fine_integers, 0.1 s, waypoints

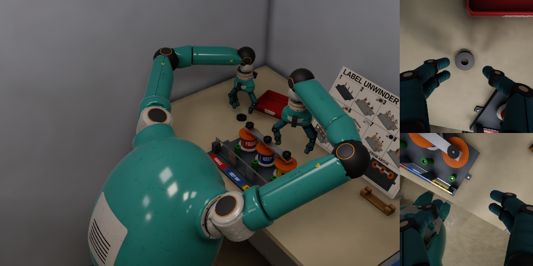R 413 -61 1086, 0 1 -100, 63 -78 -1, 75, tips 0 -47 145, 12 45 147, -12 45 147. L 541 385 906, -1 0 -100, 33 -94 -1, 52, tips 0 35 145, 12 -34 146, -12 -34 146. Base. Camera -437 -959 2104, 39 68 -63, 86 -51 -2
41306,-6130,108624,-29525,-10436,-122,7470,0,-4662,14520,1152,4536,14655,-1151,4499,14657,54074,38482,90585,-30927,-5287,124,5200,0,3506,14545,1152,-3395,14639,-1152,-3412,14613,0,0,0

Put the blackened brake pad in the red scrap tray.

41354,-6092,108723,-29608,-10321,-71,7516,0,-4687,14501,1152,4575,14655,-1151,4581,14671,54074,38491,88129,-30920,-5275,146,5239,0,3536,14549,1152,-3403,14640,-1152,-3443,14616,15,-11,1
